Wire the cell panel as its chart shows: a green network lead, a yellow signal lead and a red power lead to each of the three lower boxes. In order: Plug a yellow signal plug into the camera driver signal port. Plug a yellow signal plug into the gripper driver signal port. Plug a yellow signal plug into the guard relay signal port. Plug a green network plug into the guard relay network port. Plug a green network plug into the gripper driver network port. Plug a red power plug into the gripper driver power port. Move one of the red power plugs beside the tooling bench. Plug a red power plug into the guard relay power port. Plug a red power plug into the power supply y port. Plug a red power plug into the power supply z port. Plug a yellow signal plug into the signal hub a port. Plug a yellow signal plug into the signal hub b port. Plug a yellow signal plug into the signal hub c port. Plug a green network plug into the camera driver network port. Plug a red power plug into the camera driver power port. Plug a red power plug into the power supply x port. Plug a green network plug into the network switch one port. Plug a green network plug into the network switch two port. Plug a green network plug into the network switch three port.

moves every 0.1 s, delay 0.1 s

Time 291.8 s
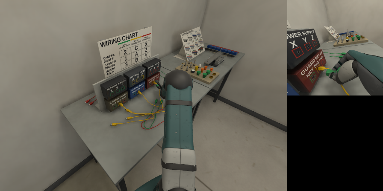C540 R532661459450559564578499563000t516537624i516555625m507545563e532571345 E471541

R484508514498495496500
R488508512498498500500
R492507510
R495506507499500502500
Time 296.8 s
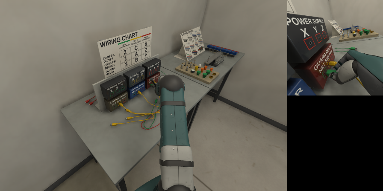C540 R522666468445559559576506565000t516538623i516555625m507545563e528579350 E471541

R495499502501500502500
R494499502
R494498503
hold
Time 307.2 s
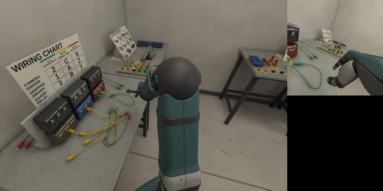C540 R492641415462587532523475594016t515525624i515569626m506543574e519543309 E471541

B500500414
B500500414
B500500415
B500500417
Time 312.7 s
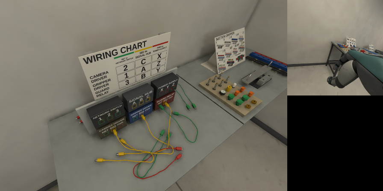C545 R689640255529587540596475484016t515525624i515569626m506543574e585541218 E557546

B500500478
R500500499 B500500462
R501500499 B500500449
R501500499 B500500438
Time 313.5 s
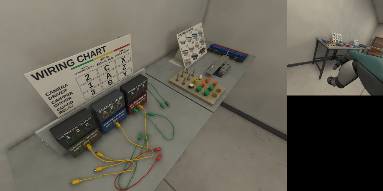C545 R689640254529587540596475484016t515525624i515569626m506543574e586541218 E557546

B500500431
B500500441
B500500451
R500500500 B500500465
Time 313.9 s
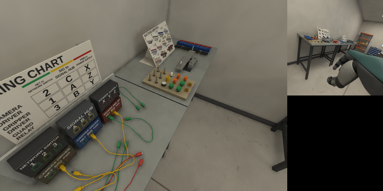C545 R689640255529587540596475484016t515525624i515569626m506543574e585541218 E557546

B500500480
R499500501
hold
hold
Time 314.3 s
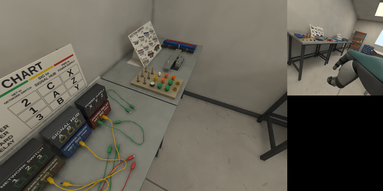C545 R689640255529587540596475484016t515525624i515569626m506543574e585541218 E557546

hold
R498498507499498499500
R495495515498495498500
R491494525498493497500
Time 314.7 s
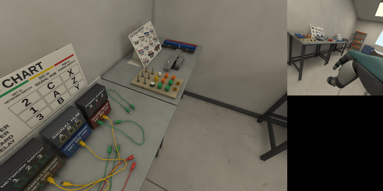C545 R689639256529587540596475485016t515525624i515569626m506543574e585541219 E557546

R488494533497490495500
R485495541496488494500
R482495545496486494500
R479494546496486493500
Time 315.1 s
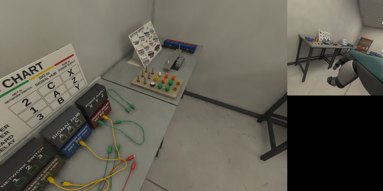C545 R684637268530587540595468499016t515525624i515569626m506543574e583540221 E557546

R477493545496486493500
R475492547496486493500
R473492549496485493500
R469493548496485494500
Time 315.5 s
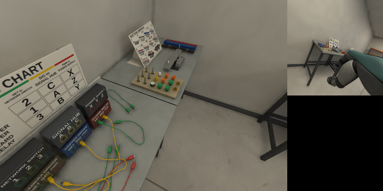C545 R675634287530586540589459520016t515525624i515569626m506543574e580540225 E557546

R466494546496485494500
R466494544497486493500
R466495542497486493500
R464496540497486493500
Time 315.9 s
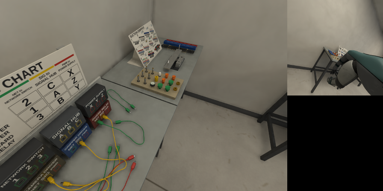C545 R663631305530586541578453540016t515525624i515569626m506543574e577540229 E557546

R461496538497486493500
R459497537497486494500
R458497536497486494500
R457497535497486493500
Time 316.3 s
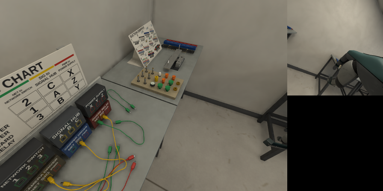C545 R648630320531585543564448557016t515525624i515569626m506543574e573539232 E557546

R456498534497486493500
R455498531497486493500
R454498529497486493500
R452499525498486493500
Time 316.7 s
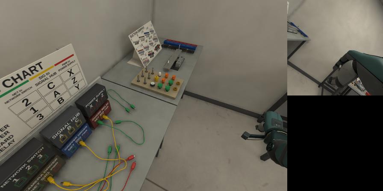C545 R630629334531584545545446571016t515525624i515569626m506543574e569539234 E557546

R450499523498487494500
R449499521498487494500
R449499520497486493500
R449500518497486493500
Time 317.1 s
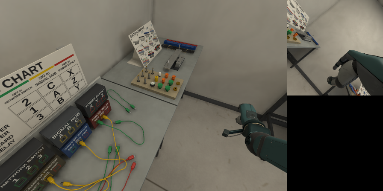C545 R611628343530582548525445579016t515525624i515569626m506543574e565539236 E557546

R449500516498487493500
R449501513498487493500
R448502511498487493500
R447503509498486494500
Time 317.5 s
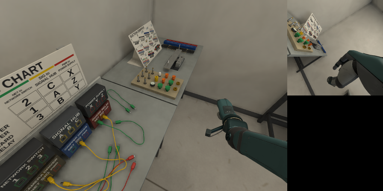C545 R590628350530581551503446584016t515525624i515569626m506543574e560539237 E557546

R445504508498486494500
R445503506498486494500
R445503504498486494500
R446503502498486494500
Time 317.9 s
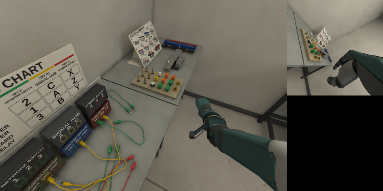C545 R569630353528580554481450584016t515525624i515569626m506543574e556539238 E557546

R446504500498486493500
R446505499498486493500
R445505497498486494500
R445506495499486494500
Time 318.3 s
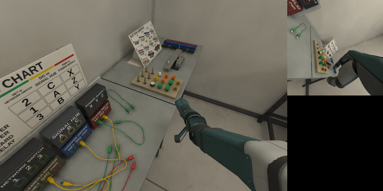C545 R547631353526578557460455580016t515525624i515569626m506543574e551539239 E557546

R445507493499486494500
R446507490499486494500
R447506487499486494500
R448507483499486493500
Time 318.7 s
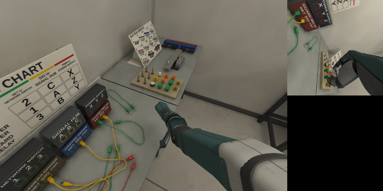C545 R525634351522577560441461571016t515525624i515569626m506543574e546539239 E557546

R447508481499486493500
R448510480499486493500
R449511479500486493500
R450510477500485493500
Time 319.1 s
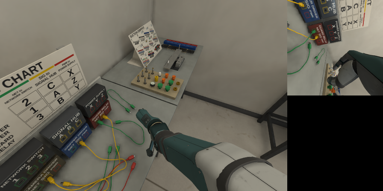C545 R505637344517576563425469558016t515525624i515569626m506543574e541540239 E557546

R450508476500485493500
R451509475500485493500
R453512473500486493500
R456512471501486493500
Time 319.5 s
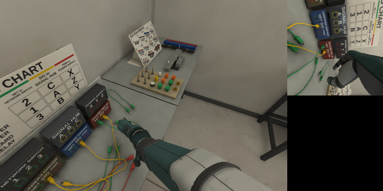C545 R485641334512574567411478540016t515525624i515569626m506543574e535541239 E557546

R459511469501485492500
R462513467501485491500
R465518467501485491500
R473526471501487490500
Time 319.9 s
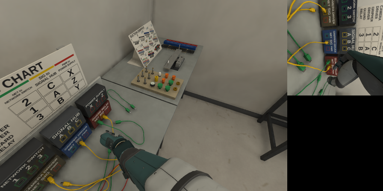C545 R468646323506571570403488520016t515525624i515569626m506543574e529542238 E557546

R481533478501489490500
R489537491501493494500
R495536503503498498500
R499528507503500501500
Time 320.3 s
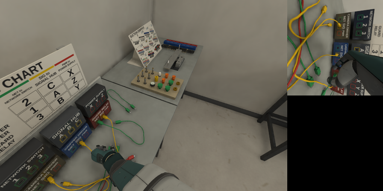C545 R460659314504569572400501505016t515525624i515569626m506543574e521547242 E557546

R501519505
R501509502
hold
R501500500
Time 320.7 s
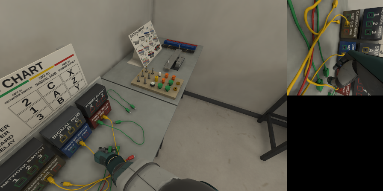C545 R460667317503568574400500505016t515525624i515569626m506543574e516552248 E557546

hold
hold
R500502500
R500504501
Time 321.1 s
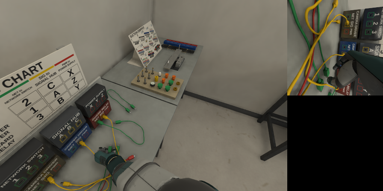C545 R460667317503567574400500505016t515525624i515569626m506543574e516552248 E557546

R500506501
R500506500
R500505500
R500505500
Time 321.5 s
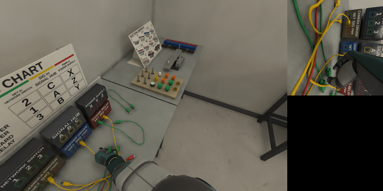C545 R460670317504568574400500505016t515525624i515569626m506543574e515553249 E557546

R500505500
R500504500
R500498500
R500496500500500500500t501499501
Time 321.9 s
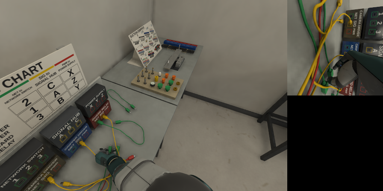C545 R460672317504567574400500505016t514526624i515569626m506543574e514555250 E557546

hold
R500500500
hold
hold
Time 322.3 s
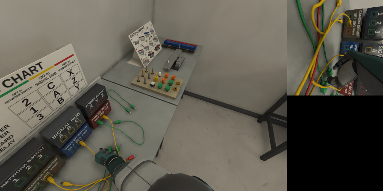C545 R460671317504567574400500505017t515525625i515569626m506543574e515554250 E557546

R501500500501500500500
R501502499503499500500
R501503499503499500500
hold
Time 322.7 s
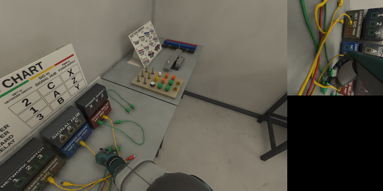C545 R460671317503566575400500504016t515525625i515569626m506543574e514555250 E557546

R501502500
R500502500
R500502500
hold
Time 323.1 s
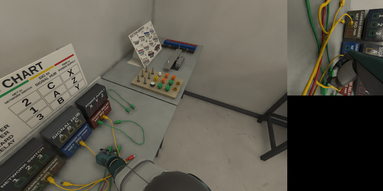C545 R460672317503565576400500504016t515525625i515569626m506543574e514555251 E557546

R501501500
R500501500
R500502500
R500502499
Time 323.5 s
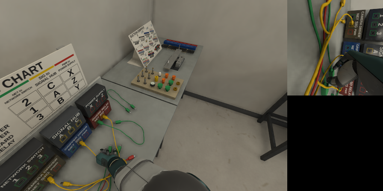C545 R460673317503565576400500504016t515525625i515569626m506543574e513556251 E557546

R500502499
R501502500
hold
R500501499
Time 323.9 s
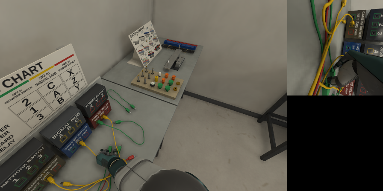C545 R460673317503565576400500504016t515525625i515569626m506543574e513556251 E557546

R500502499
hold
R500500500
Rt501500499
hold
Rt501501500
hold
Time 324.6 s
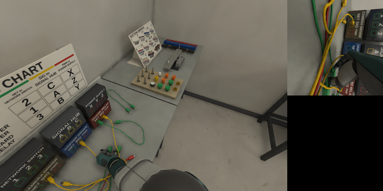C545 R460674317503565576400500504016t515525624i515569626m506543574e513556252 E557546

hold
Rt501504500i501494500
Rt501505500
Ri500493500
Rt500504500i500493500
Rt500504500i500493500
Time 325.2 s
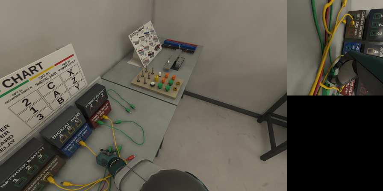C545 R460673317503565576400500504009t515530624i515563626m506544574e513556252 E557546

Rt500505500i501492499
Rt500502500
Rt502513496i503484494m500500499
Rt503527488i505471486m500500497
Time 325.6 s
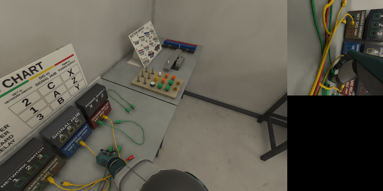C545 R460673317502565576400500504005t515532625i516559626m506544574e513556251 E557546

Rt505538480i508462477
Rm500500497
Ri507462477m500500497
R500498500m500500497
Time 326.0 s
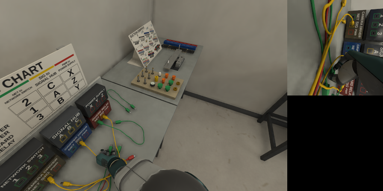C545 R460673317502565576400499504002t514534624i516558626m506544571e513556252 E557546

R500494500m500500497
R500488501t505534483i507463479m500500497
R500483502t505528488i506469485m500500497
R501480504t504521493i504476490m500500497
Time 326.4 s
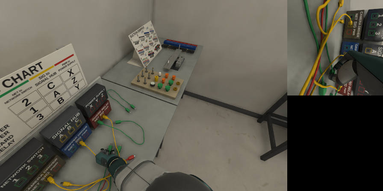C545 R460670317503565576400500504002t514534624i516558626m506544567e514555250 E557546

R502478506500501499500t503517495i503480492m500500497
R504479508501501499500t503517494m500500497
R505480509501501499500t503519493m500501498
R505482509
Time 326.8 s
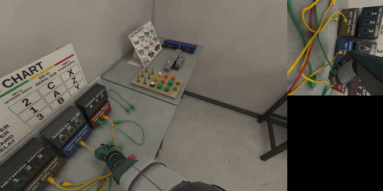C545 R461662320504564576400501505003t515533624i516558626m507544563e519550247 E557546

R504484508500502500500
R504488507
R503491506
R502495503501500499500
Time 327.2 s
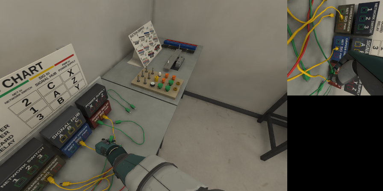C545 R463656323506564576400501507004t515533624i516558626m507545562e522547244 E557546

hold
R501500500500500500500
hold
hold
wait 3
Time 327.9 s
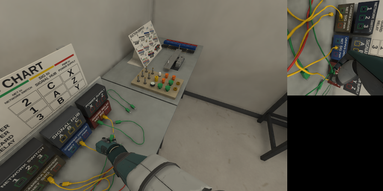C545 R463655324506564577400501507004t515533624i516558626m507545562e523547244 E557546

B503500502
B508500506
B514500510
B520500515
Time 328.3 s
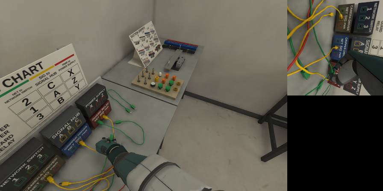C545 R463655324506564577400502507004t515533624i516558626m507545562e523547244 E557546

B526500519
B532501523
R500499500 B537501527
B542501530
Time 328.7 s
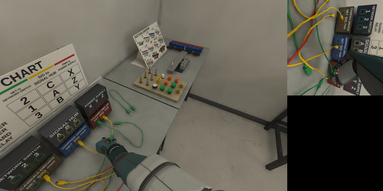C545 R463655324506564577400502507004t515533624i516558626m507545562e522547243 E557546

B547501533
R500500500 B552502538
B557502541
B560502543
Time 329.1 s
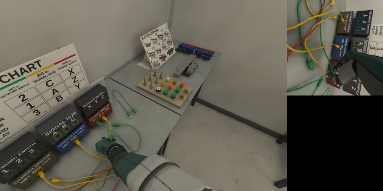C545 R463655324506564577400501507004t516533624i516558626m507545562e521547243 E557546

R500500499 B564503545
B567503548
B570503549
B572503551
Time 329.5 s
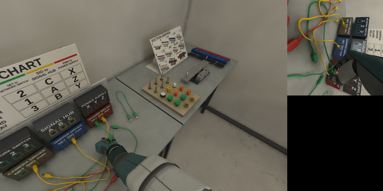C545 R463655323506564577400501507004t516533624i516558626m507545562e520547242 E557546

B574504553
B576504554
B577504554
B577504554
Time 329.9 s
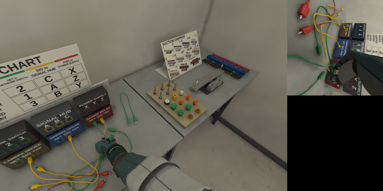C545 R463655323506564577400501507004t516533624i516558626m507545562e520547242 E557546

B577504554
B577504554
B575504553
B574504553
